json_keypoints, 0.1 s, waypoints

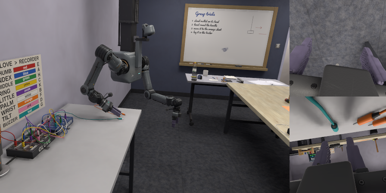R 216 -509 847, 73 38 -57, -46 89 0, 33. L 489 49 614, 0 0 -100, 0 -100 0, 94. Base. Camera 992 -1809 1436, -39 88 -29, 91 42 5
{"right": {"points": [128.2, -554.6, 915.7, 227.8, -532.9, 847.0, 203.5, -485.8, 847.1]}, "left": {"points": [489.1, 48.7, 734.3, 489.1, -8.4, 614.3, 489.1, 105.6, 614.2]}, "base": [0.0, 0.0, 0.000]}

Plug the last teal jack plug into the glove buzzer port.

{"right": {"points": [128.3, -554.5, 911.9, 226.2, -529.8, 843.0, 205.1, -488.9, 843.1]}, "left": {"points": [488.9, 48.9, 734.8, 488.9, -8.1, 614.8, 488.8, 105.9, 614.7]}, "base": [-0.2, 0.1, 0.000]}
